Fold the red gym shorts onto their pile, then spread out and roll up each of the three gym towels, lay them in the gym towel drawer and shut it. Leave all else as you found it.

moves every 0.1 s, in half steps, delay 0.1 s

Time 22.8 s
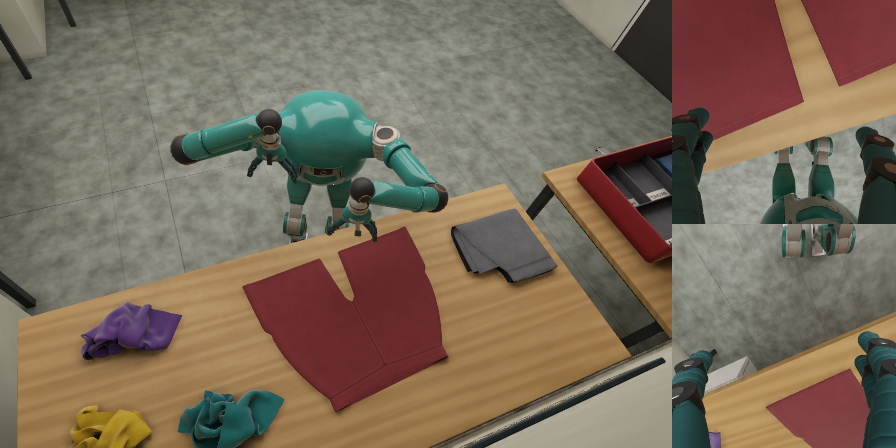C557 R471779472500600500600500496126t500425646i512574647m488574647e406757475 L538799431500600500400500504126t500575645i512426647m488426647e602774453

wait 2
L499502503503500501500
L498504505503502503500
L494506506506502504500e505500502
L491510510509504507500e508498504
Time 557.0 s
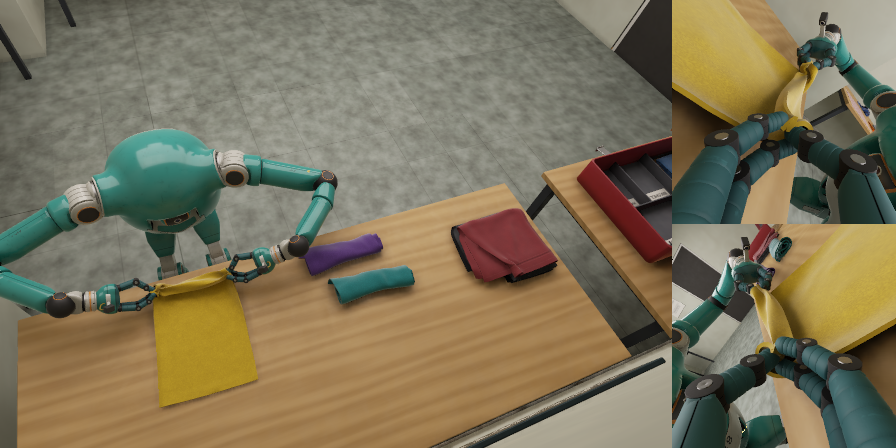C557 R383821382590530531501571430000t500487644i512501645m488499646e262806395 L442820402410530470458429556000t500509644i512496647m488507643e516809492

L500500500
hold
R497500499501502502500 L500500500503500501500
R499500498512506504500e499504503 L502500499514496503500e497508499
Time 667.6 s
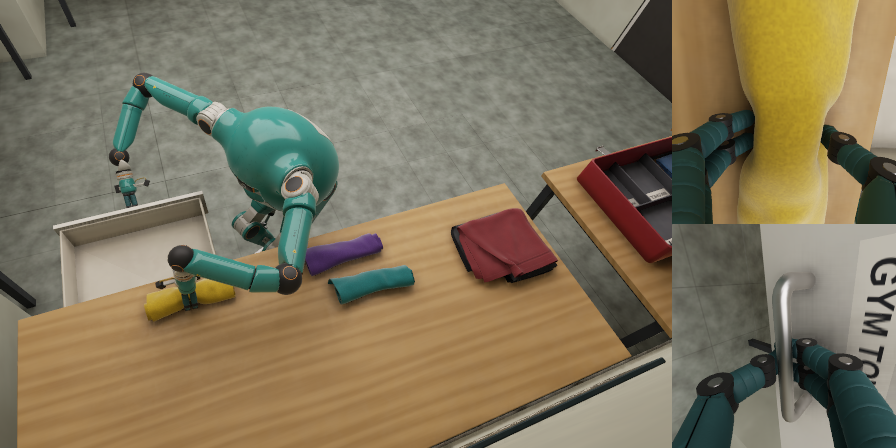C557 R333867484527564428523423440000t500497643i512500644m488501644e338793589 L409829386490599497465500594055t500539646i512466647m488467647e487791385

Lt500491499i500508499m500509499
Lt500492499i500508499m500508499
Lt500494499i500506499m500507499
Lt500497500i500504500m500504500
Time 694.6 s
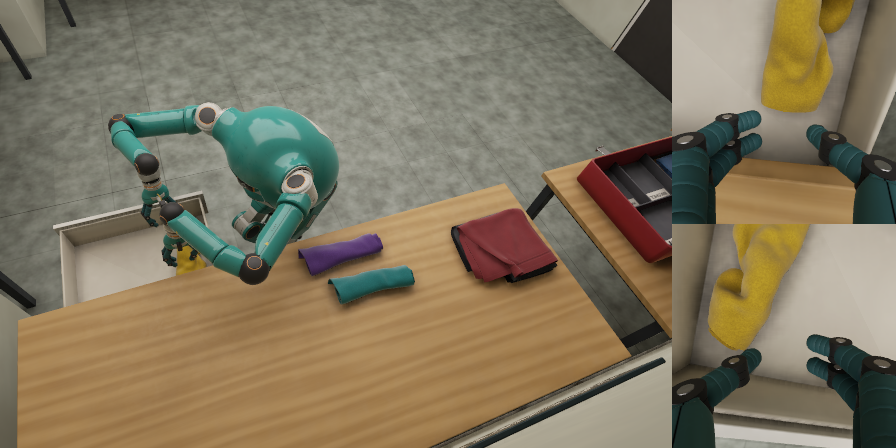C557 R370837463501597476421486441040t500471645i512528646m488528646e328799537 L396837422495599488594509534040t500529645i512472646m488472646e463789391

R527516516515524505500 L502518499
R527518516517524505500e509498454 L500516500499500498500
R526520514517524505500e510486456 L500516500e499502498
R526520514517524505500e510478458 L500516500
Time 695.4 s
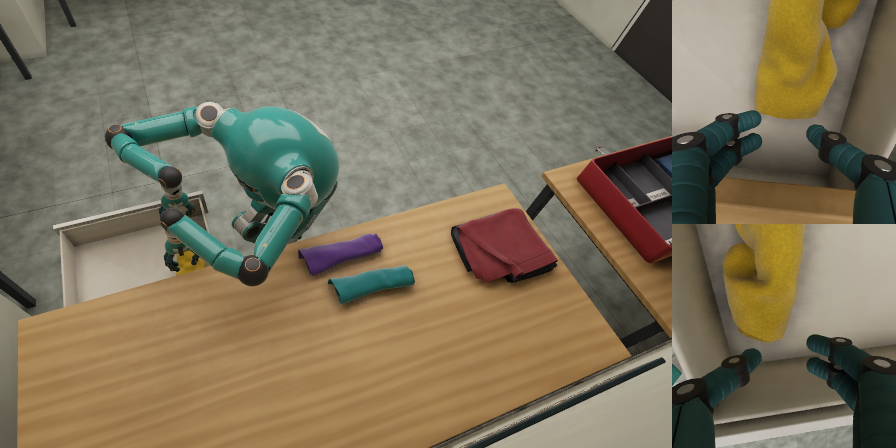C557 R381845470488599500406489468040t500471645i512528646m488528646e332795519 L396844422497599487593507535040t500529645i512472646m488472646e462792391

hold
R499500498500500500500
R500500500
R500504500500502500500t500505500i500495500m500496500 L500504500
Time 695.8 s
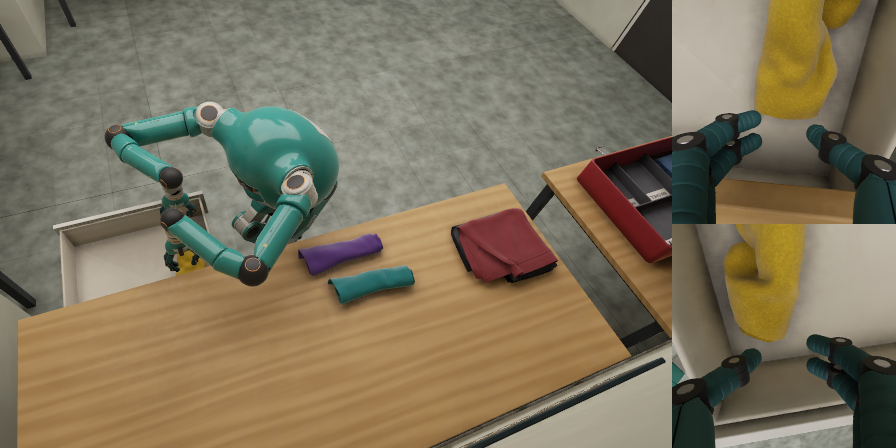C557 R382845470489599500406489469040t500471645i512528646m488528646e332794518 L396844422497599487593507535040t500529645i512472646m488472646e462793391

R506516498499506496500 L500516500501500497500t500496500i500503500m500503500
R509532495500512494500t500505500m500496500 L500530500503500497500t500500501i500500501m500500501
R509538495499514492500t500501500i500499500m500500501 L499538498503500497500t500497500i500503500m500503500
R509536495499516492500t500508498i500494499m500494499 L499538498503500497500t500500501i500501500m500501500
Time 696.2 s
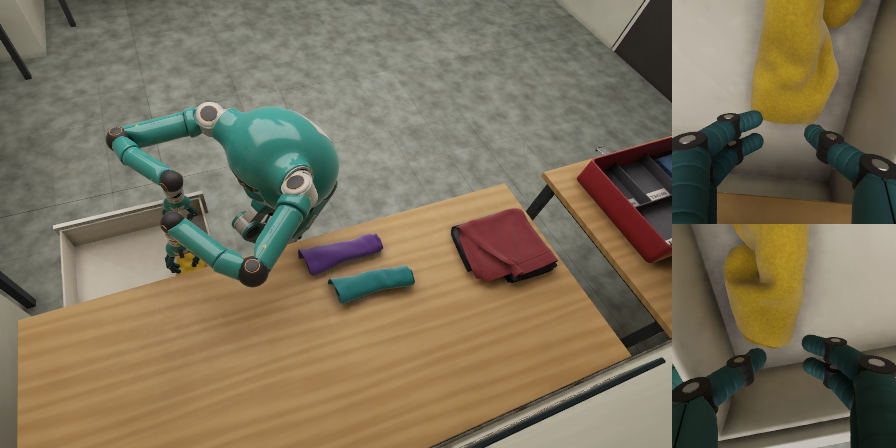C557 R383849469492600501404492475031t500476645i512524646m488525646e332797518 L396848422499599489594505535037t500528646i512473647m488473647e462794391

R509536497500516494500t500501500i500498500m500497500 L499536498503500497500t500499500m500501500
R511536496500514494500t500507498i500495499m500494499 L499536498503500497500
R511536496499514492500t500497501i500501501m500500501 L500538500503500497500
R508534497497514492500 L500534500503500497500
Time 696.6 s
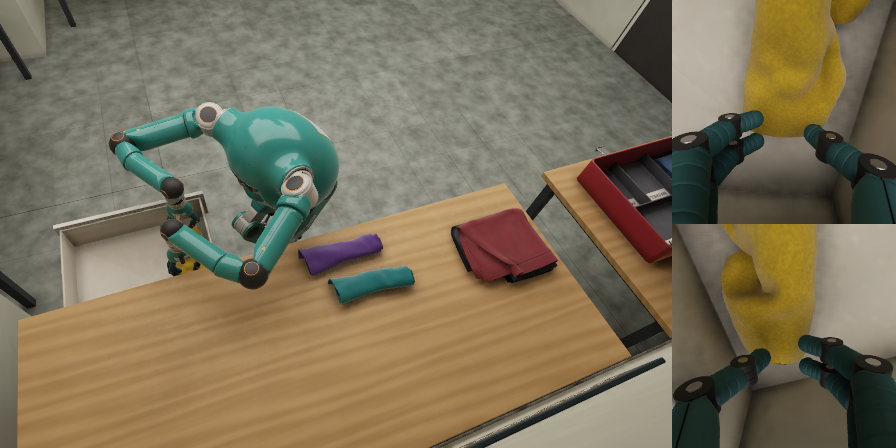C557 R385857469497600501401497486023t500480644i512520646m488521646e332802518 L396856422502600491594502535036t500527646i512474647m488474647e462799392

R504520499499508496500 L500520500501500497500
R502506499i500501500m500501500
hold
hold
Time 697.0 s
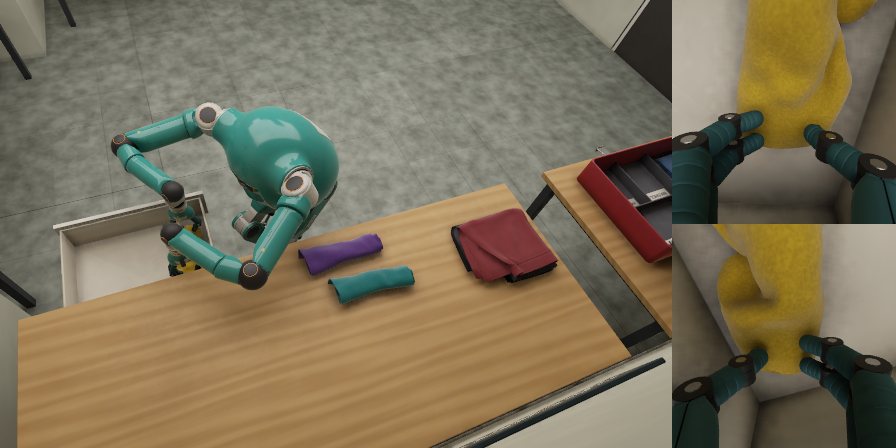C557 R386861468500600501400500491028t500477645i512522647m488522647e333806519 L396860422503600492594500535036t500527646i512474647m488474647e461802392

hold
R500502500
L500502500
R500504500 L500504500
R500504500 L500506500
R500504500
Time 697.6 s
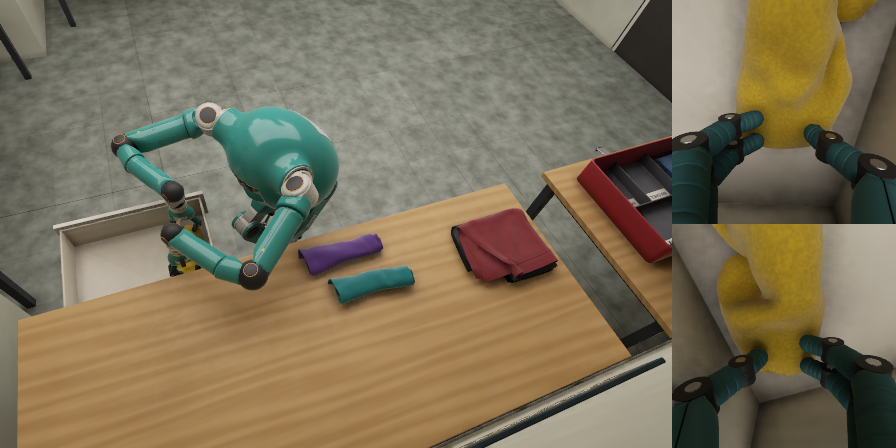C557 R386861468500600501400500491028t500477645i512522647m488522647e333806519 L396861422503600492594500535036t500527646i512474647m488474647e461802392

L500504500
R500504500 L500504500
L500504500
hold
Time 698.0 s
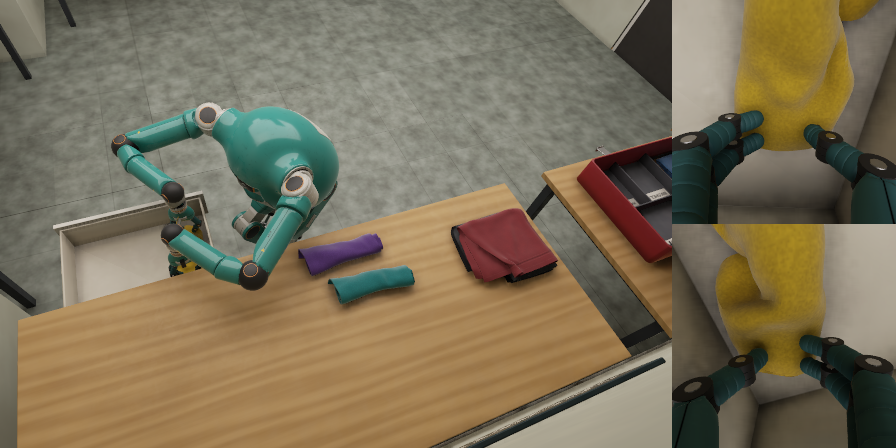C557 R386862468500600501400500491028t500477645i512522647m488522647e333807519 L396862422503600492594500535036t500527646i512474647m488474647e461802392

hold
hold
R500502500 L500500500
R500506500 L500506500
R500512500 L500512500
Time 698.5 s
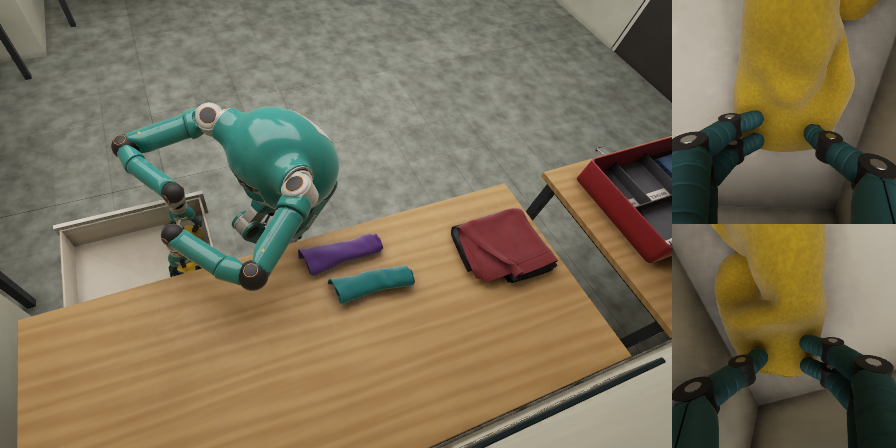C557 R386863468500600501400500491028t500477645i512522647m488522647e333807519 L396862422503600492594500535035t500527646i512474647m488474647e461803392

R500514500 L500514500
R500512500 L500512500
R500508500 L500508500
hold
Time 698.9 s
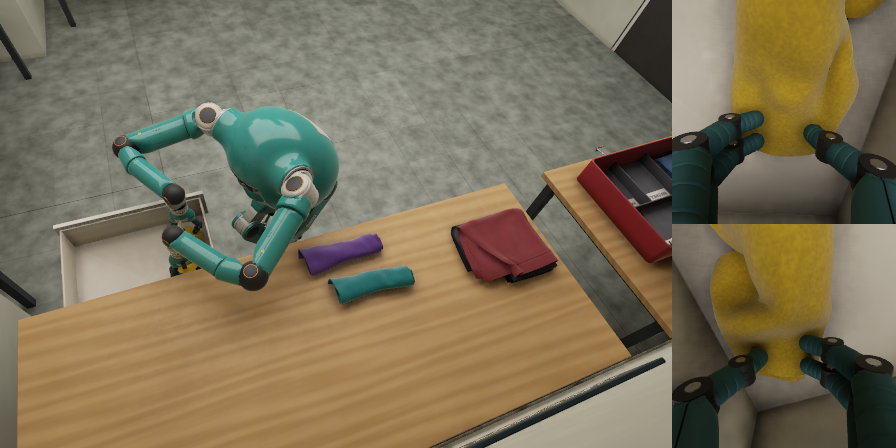C557 R386865468500600501400500491028t500477645i512521646m488522647e333808520 L396864422503600492594500535035t500527646i512474646m488474647e461804393

Lm500499500
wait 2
Ri500501500
Lt500501500m500499500
R498504501 L500504500
Rt500501500
R500502500i500502501
Lm500499500
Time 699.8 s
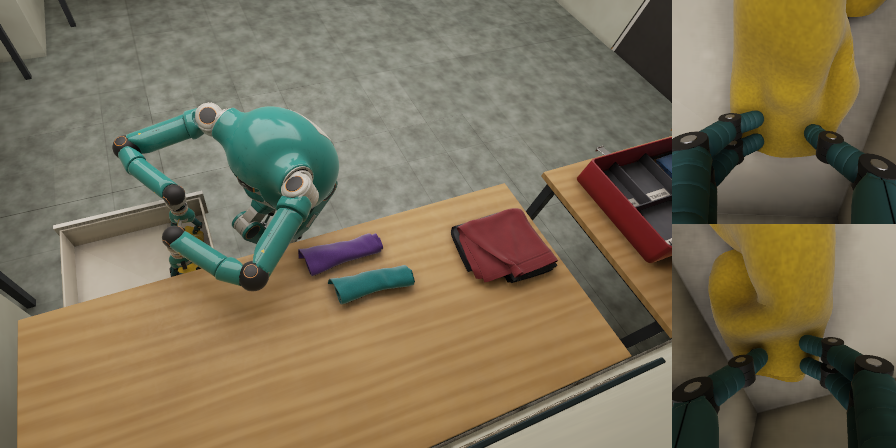C557 R386865468500600501400500491028t500477645i512522646m488522647e333808520 L396865422503600492594500535036t500527646i512474646m488474646e461804393

hold
hold
R500504500 Lt500500499
L500504500
hold
Li500499501
Lt500500501
Rt500499500
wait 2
R498502501
